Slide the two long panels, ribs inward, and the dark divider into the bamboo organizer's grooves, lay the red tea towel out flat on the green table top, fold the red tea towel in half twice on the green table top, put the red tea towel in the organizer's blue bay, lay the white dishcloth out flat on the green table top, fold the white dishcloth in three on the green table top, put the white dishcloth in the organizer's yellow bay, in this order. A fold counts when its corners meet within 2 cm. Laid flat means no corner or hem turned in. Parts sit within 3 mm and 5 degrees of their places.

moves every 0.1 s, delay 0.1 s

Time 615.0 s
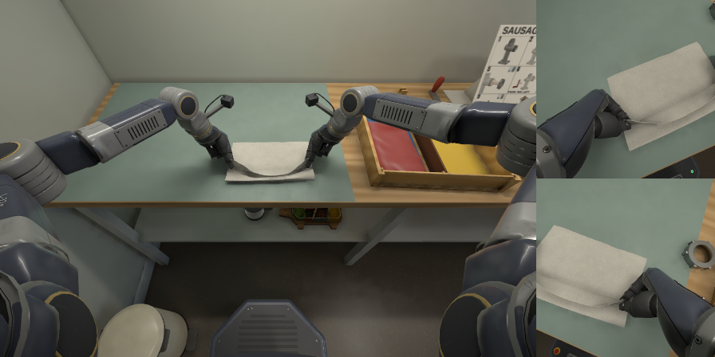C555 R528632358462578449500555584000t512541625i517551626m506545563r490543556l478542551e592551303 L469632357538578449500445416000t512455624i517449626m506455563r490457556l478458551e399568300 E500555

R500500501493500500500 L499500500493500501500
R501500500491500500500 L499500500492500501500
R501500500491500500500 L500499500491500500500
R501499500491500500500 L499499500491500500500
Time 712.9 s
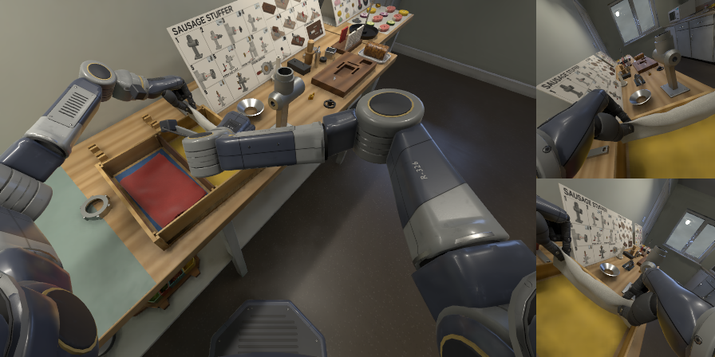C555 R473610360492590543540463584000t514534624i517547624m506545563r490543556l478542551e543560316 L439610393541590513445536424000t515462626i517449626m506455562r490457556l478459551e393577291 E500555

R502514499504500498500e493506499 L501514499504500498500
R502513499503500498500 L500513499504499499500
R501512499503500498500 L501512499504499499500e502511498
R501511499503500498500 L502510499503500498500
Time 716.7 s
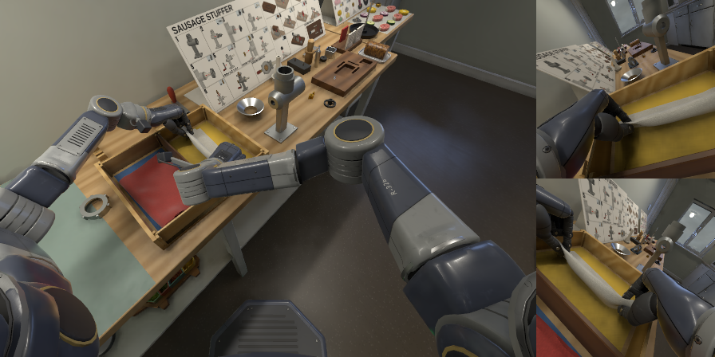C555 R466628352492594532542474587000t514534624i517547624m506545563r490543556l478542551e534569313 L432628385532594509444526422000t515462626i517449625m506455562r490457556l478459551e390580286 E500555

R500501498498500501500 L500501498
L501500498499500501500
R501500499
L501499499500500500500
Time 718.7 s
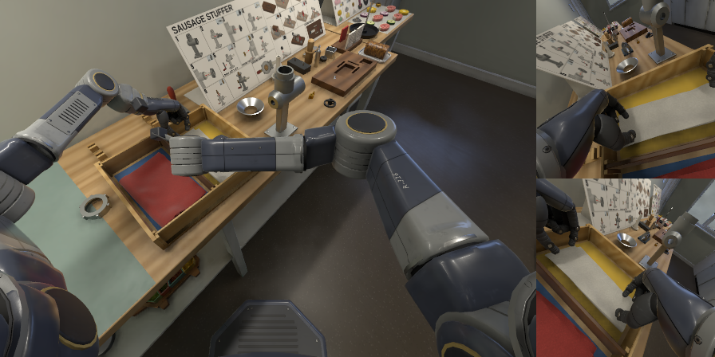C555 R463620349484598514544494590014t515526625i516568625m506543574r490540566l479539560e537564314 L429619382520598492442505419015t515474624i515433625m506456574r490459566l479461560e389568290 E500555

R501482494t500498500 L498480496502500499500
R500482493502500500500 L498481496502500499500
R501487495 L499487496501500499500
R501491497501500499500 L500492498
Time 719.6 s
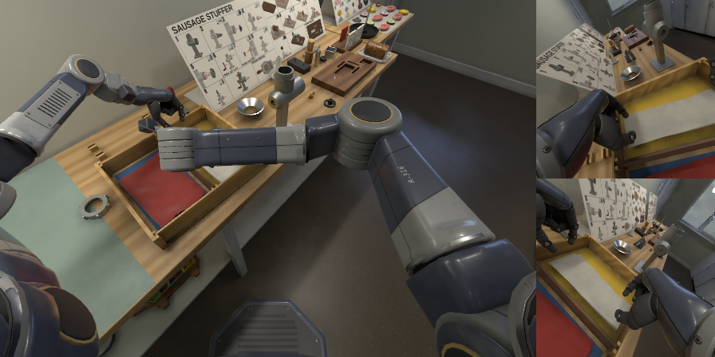C555 R463613347485597517544491590016t515524625i516569625m506543574r490540566l479539560e536561315 L427611380521598495442508419016t515475624i515431625m506456574r490459566l479461560e387565287 E500555

R505495495 L502499500501500501500t500504500i499496500
R509492492 L503498501501500502500i500496500
R512490488 L504498501501501503500t500504500i500496500
R514488487 L504498501502501504500t500503500i500497500
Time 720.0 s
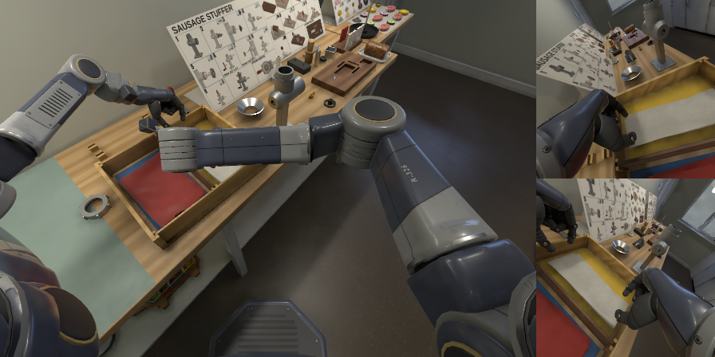C555 R466610344485597517544491590016t515524625i516569625m506543574r490540566l479539560e540560315 L428611381520598495441508419021t515478624i515428625m506456574r490459566l479461560e387564288 E500555

R515488487t500499500i499501500 L504498501502501505500t501504500i500497500
R516491488500498500500 L503500502504501507500t501507500i500493500e501493503
R517493489500496500500i500502500 L504503504506502508500t500503500i500497500
R519494489500496500500i500501500 L503505504506503510500t500510500i500490500
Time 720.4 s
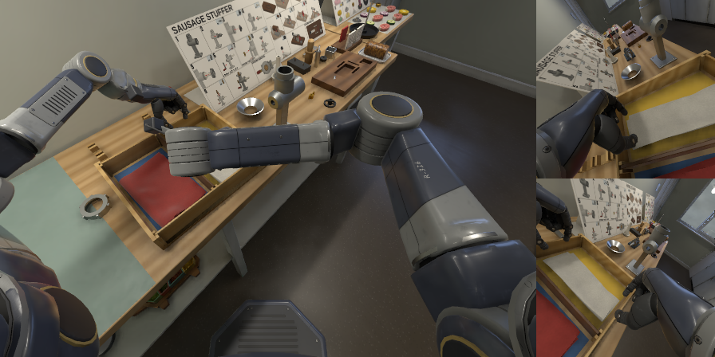C555 R472606339485597517542491590017t515524625i515569625m506543574r490540566l479539560e546559316 L428612383511599500439506421030t515484624i515422625m506456574r490459566l479461560e387562288 E500555

R519494489500496500500t500499500i500501500e521496501 L504506504506503511500t500503500i500497500
R518494489499496500500 L503506504507502511500t500510500i500490500e502494504
R517494489499496500500t500499500i500501500 L503507503507502511500t500503500i500497500
R516496490500496500500 L502507503506503510500t500511500i500490500
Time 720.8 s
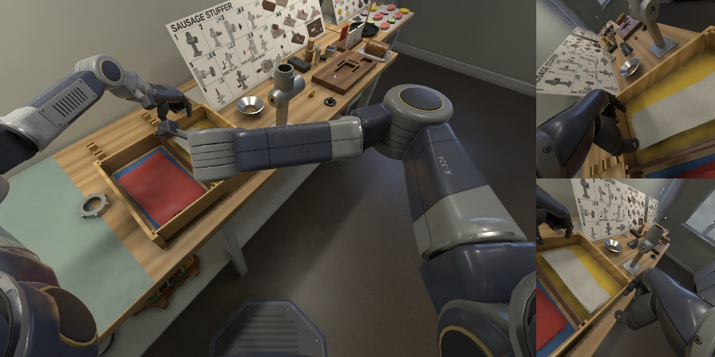C555 R479603335483597516536491593019t515523625i515570625m506543574r490540566l479539560e555556316 L429614385495599510435504424042t515492624i515414626m506456574r490459566l479461560e387559289 E500555

R514498491500496500500 L502510502505503509500t500504500i500497500
R510498494 L502510502504502507500t500511500i500490500
R507499497500499499500 L501511500503501504500t500505500i500495500
R506499497500499499500 L501512499503502503500t500508500i500493500
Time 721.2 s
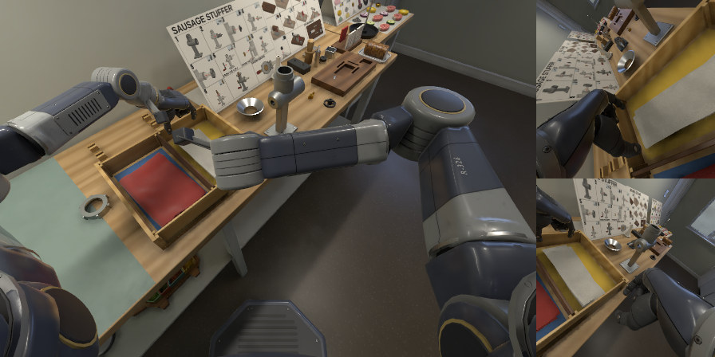C555 R485603332483597515531491595019t515523625i515571625m506543574r490540566l479539560e560557315 L429620387483597517432501426058t515503625i515403626m506456574r490459566l479461560e388560290 E500555

R505499496500498500500 L501512500502502504500t500505500i500496500
R505500496 L501512500502502504500
R505500498500499500500 L501511500502501503500i500499500e502503502
R504500498 L501508499502501502500
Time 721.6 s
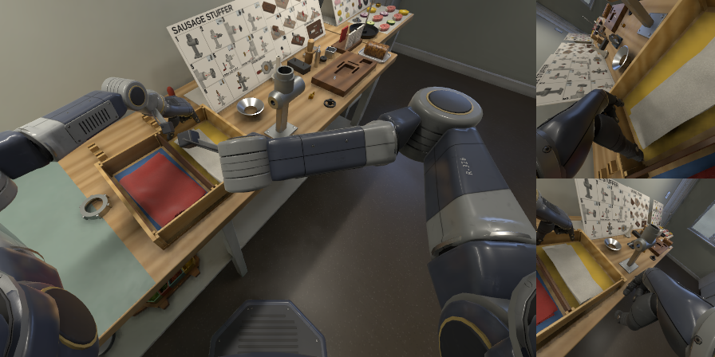C555 R486602331483597514529491595019t515523625i515571625m506543574r490540566l479539560e563557315 L428625388478595521430500428064t515508624i515401626m506456574r490459566l479461560e388562290 E500555

R503499498 L501504499
L501501499
hold
hold
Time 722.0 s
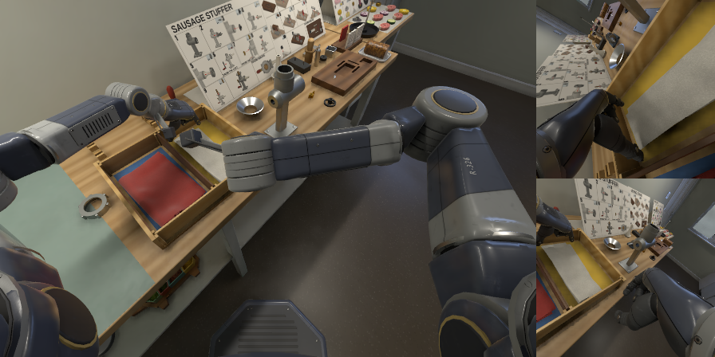C555 R487602331483597514529491595019t515523625i515571625m506543574r490540566l479539560e563556315 L429626388478595522430500429065t515508624i515399625m506456574r490459566l479461560e388562291 E500555

L501500499
L501502499
L501503499
L501505499t500499500i500501500
L502506499t501500500i501500500
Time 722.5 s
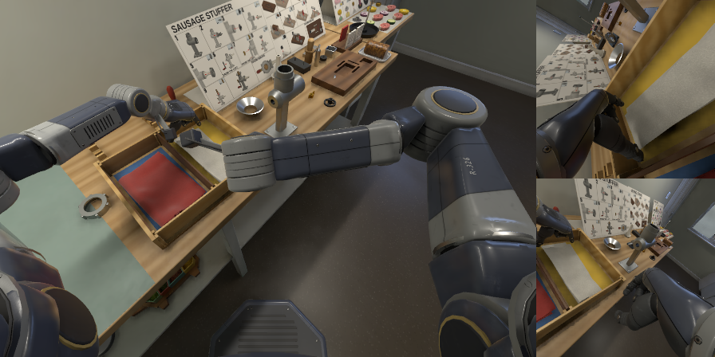C555 R487602331483597514529491595019t515523625i515571625m506543574r490540566l479539560e563556315 L429628388478595522430500429065t515508624i515399625m506456574r490459566l479461560e389563291 E500555

L502506500t500501500i500499500
L501506500t500501500i500499500
L501506499
L501504499
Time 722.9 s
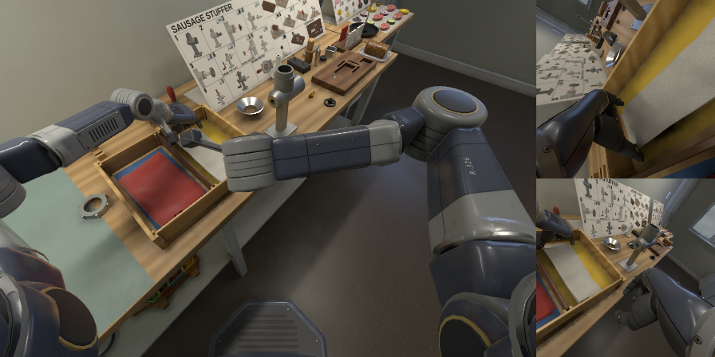C555 R487602331483597514529491595019t515523625i515571625m506543574r490540566l479539560e563556315 L429631388478595522430500429066t515508624i515398625m506456574r490459566l479461560e389565291 E500555

L500502499
hold
hold
L501499499
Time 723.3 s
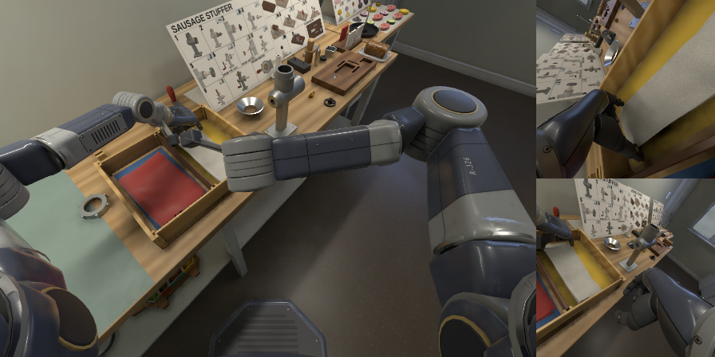C555 R487602331483597514529491595019t515523625i515571625m506543574r490540566l479539560e563556315 L429632388478595522430500429065t515508624i515399625m506456574r490459566l479461560e389566291 E500555

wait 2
L501500499t500495501i500505501m500500499r500500499l500500499
L501501498t500499500i500499500m499500500r500501500
Lt500496501i500504501m500500499r500500499
Lt500502499i500499500m500500501r500500501
hold
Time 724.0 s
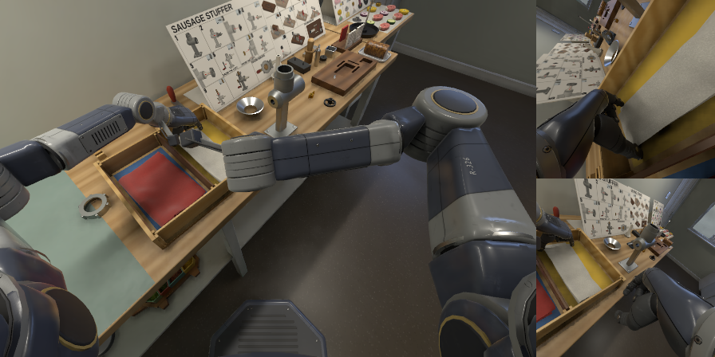C555 R487602331483597514529491595019t515523625i515571625m506543574r490540566l479539560e563557315 L429632388478595522430500429063t515505625i514399625m506456574r490460566l479461559e389566291 E500555

Li501501500
L501500500t500495501i501506501m500500499r500500499
L502500501t500488502i501513502m500500497r500500497l500500498
L501500500500499501500t499500500i501502500m500501500r499500500l500500501
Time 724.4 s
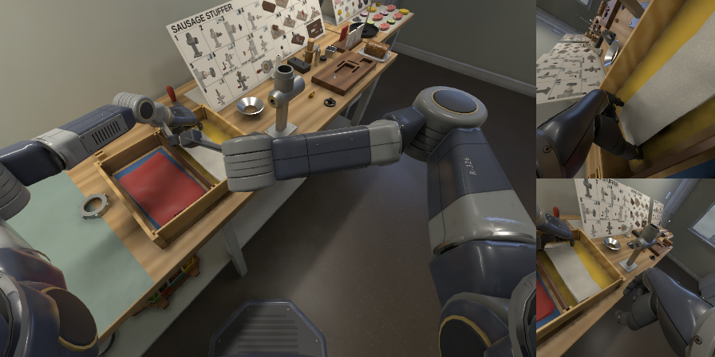C555 R487602331483597514529491595019t515523625i515571625m506543574r490540566l479539560e563556315 L429632389478595522430500429059t515503625i515402625m506456573r490460565l479461559e390566291 E500555

Lt500502499i500501500m500500501r500500501l500500501
L501499499t500498500i500504501m500500501r500500501l500500501
L502498500m500500497r500500497l500499498
Lt500498500i500503500
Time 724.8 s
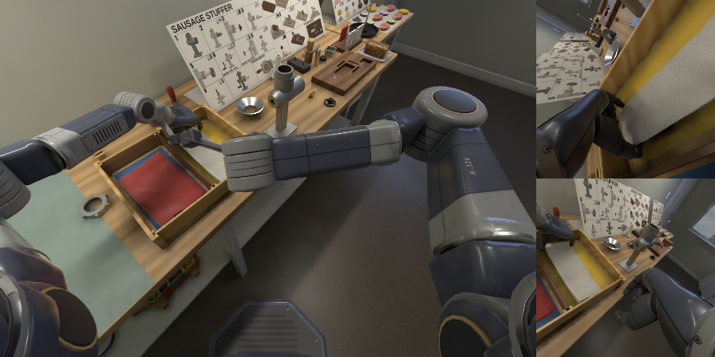C555 R487602331483597514529491595019t515523625i515571625m506543574r490540566l479539560e563557315 L429632389477595522430500428055t515501625i515405626m506457573r490460565l479461559e390566292 E500555

L501498500t500498500i500503500r500499498l500499498
L501497500500500500500t501493501i501508501m500500498r500499498l500500498
L502496500t501488501i501512501m500500497r500500497l500500498e503496504
Lt500493500i500507500m500500497r500500497l501499498
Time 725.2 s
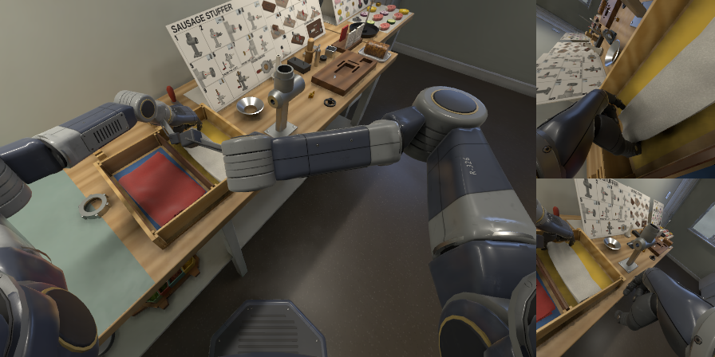C555 R487602331483597514529491595019t515523625i515571625m506543574r490540566l479539560e563557315 L429632389477595522430500428041t515492626i516415627m506457569r490459561l478460556e390565292 E500555

Lt500496500i500504500m500500497r500500497l501499498
L502498499t500498499i500501499m500500497r500499497l501499498
L502497500500499500500t500499499i500500499m500500497l500500498
L502497500t500501499i500499499m500499498r500499499
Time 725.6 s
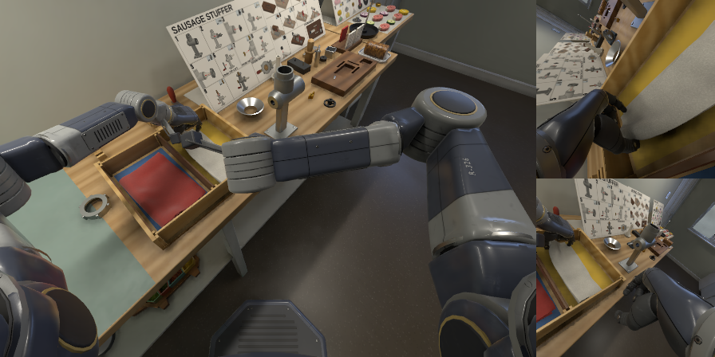C555 R487602331483597514529491595019t515523625i515571625m506543574r490540566l479539560e563557315 L430631389477595521431500428038t515490625i515417626m506457565r490459558l479459553e390564292 E500555

Lt500498499i500502499m500499501r500500501l500500501
Lt500504500i500496500m500500509r500501507l501502506
Lt500510500i500489500
Ll500501504
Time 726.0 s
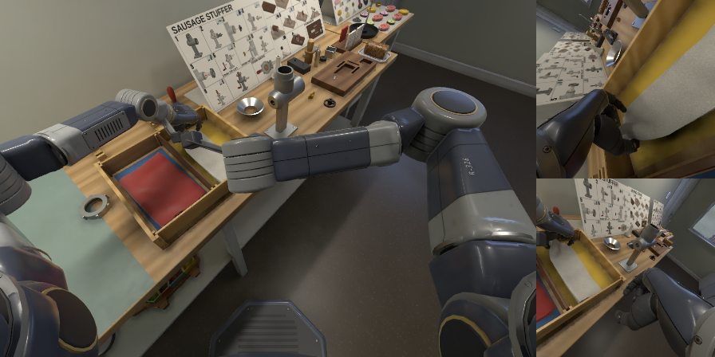C555 R487602331483597514529491595019t515523625i515571625m506543574r490540566l479539560e563557315 L430631389477595521431500428044t515494625i515412626m506457572r490460563l479461558e391564292 E500555

Lt500507500r500500502l500500502
Lm500500501r500500502
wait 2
Lt500501500i500498500
L500499498t500504500i500495500
L499499496t500505500i500495500
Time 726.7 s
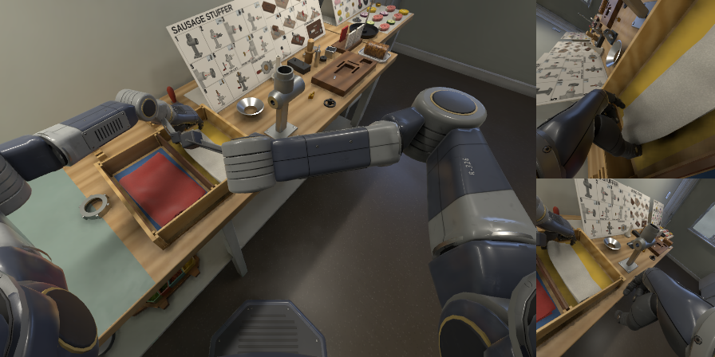C555 R487602331483597514529491595019t515523625i515571625m506543574r490540566l479539560e563557315 L430631389477595521431500428056t515501625i515405625m506457574r490460566l479461560e390564292 E500555

L498498495500501500500t500504500
L499496496t500503500i500498500
L500493498t500501500
L500491499
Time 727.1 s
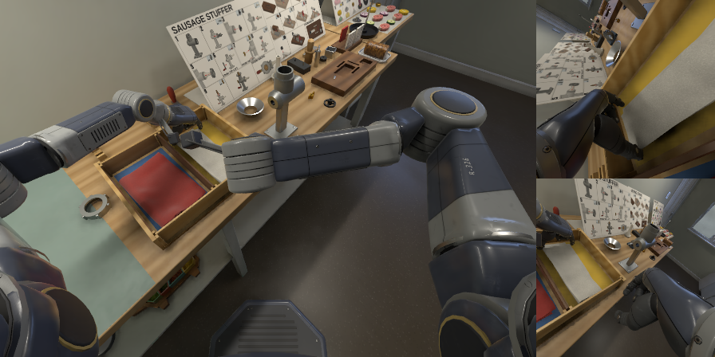C555 R487602331483597514529491595019t515523625i515571625m506543574r490540566l479539560e563557315 L429630388477595521430500428064t515507624i515399625m506457574r490460566l479461560e389564291 E500555

L501491499t500497500i500504500
L503494502500503501500t500496500
L505497506499505501500t500492500i500506500
L507499507499506501500t500489500i500511500
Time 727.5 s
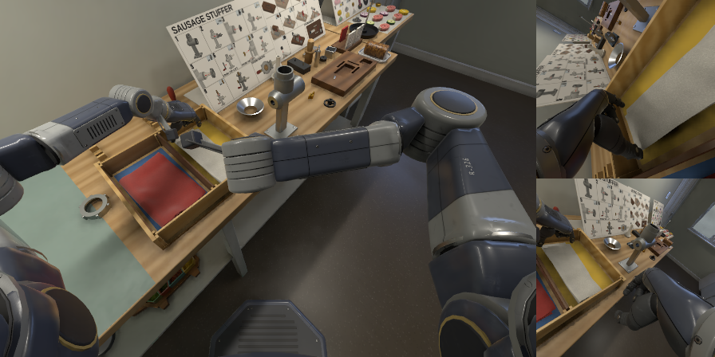C555 R487602331483597514529491595019t515523625i515571625m506543574r490540566l479539560e563557315 L429628389477595522428499430058t515503625i515403626m506457574r490460566l479461560e390564293 E500555

L508500507499506502500t500490500i500511500
L508500507499506502500t500490500i500511500
L508500507499507502500t500490500i500511500
L508500507499507502500t500490500i500511500
